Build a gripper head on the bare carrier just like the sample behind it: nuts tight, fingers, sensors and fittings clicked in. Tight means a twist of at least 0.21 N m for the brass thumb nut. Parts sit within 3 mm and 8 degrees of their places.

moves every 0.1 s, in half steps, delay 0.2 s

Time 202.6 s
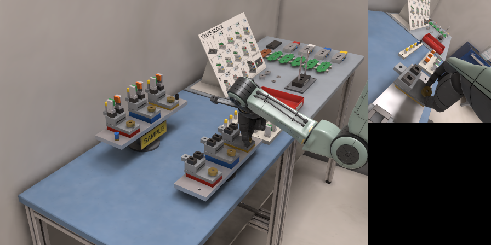C530 R557705575500600500550500586014t513534648i524578650m508554576r486552568e614664498

R503482548500472500500i497503500m500498509r501499506
R502494578500456500500t503501500i498499500m500500507r501499506
R502502600500444500500i499498500m500500505r501499505
R503508606501440502500t501501500r500499504
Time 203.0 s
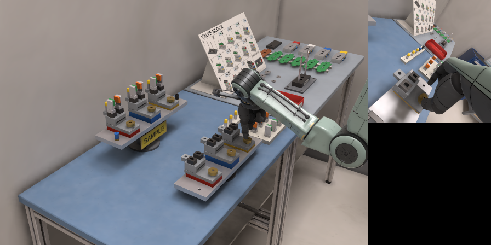C530 R557699581500600500540500592024t517526649i521586650m508552584r486550573e614664500

R504510604501442502500
R504510599503444501500m500500501
R504512595504446503500r500500501
R505514592504448503500
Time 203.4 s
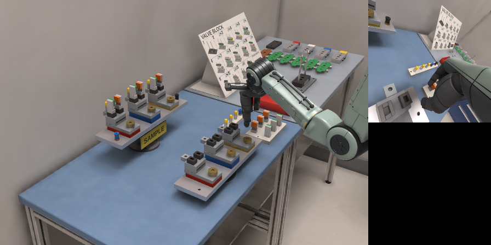C530 R557701603501600498498502600022t519528649i520585650m508552589r487549579e614663507

R505514592504448503500
R504516590501448502500
R503516584501452502500
R504516577501458502500
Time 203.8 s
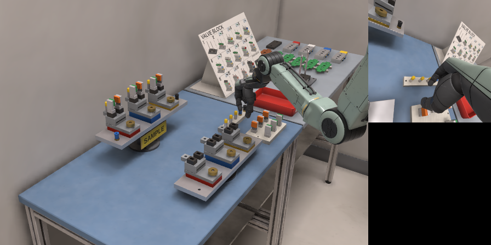C530 R558704623501600499458501591022t519528649i520585650m508552589r487549580e612659522

R504516568503462501500
R502514560504466503500
R502516551501470502500
R502516539501474502500
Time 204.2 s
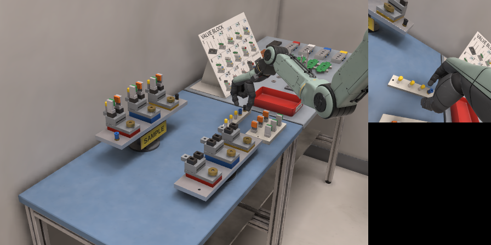C530 R559707640501600499430501572022t519528649i520585650m508552589r487549580e611649541

R500516527501480502500
R500510513
hold
hold
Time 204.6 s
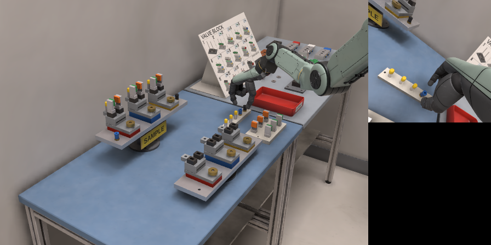C530 R559711649500600500418500557022t519528649i520585650m508552589r487549580e610639555

hold
R498518501t501502500i500498500
R498534501t501501500
R498534501500498500500t501511498i501489498m500500499r500500499
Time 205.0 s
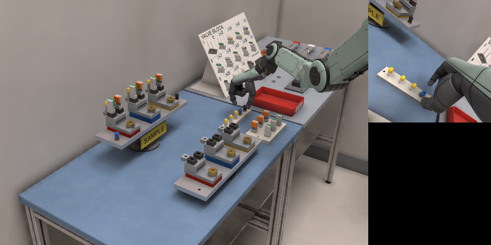C530 R559711650500600500417500556022t519528649i520585650m508552589r487549580e610638556

R500522500t500502500i500498500m499500501r500499500
R500510500t500503499i500497499m499500500
Rt501513497i502487497m500500498r500500498
Rt500499500i500501500m500501500r500501500
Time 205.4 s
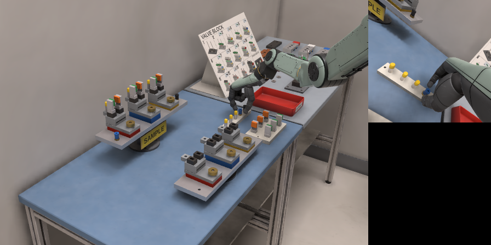C530 R559718650500600500417500555012t520534648i521578649m508552589r487549579e609636558

Rt500504499i500496499m500500499r500500499
Rt499492502i498509502m500500502r500500501
Rt499497501i499504501r500500501
Rt500500501i500500501r500500501
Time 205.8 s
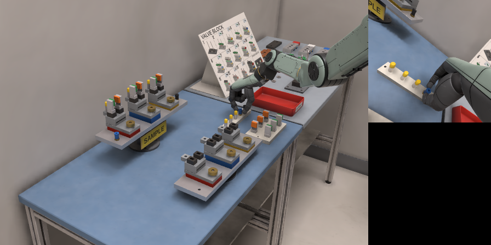C530 R559718650500600500417500555009t520537647i521576649m508553588r487549579e609635558

R501500502t500505500
R501502502t500505500
Rt500504500i500496500
R500502500t500503500
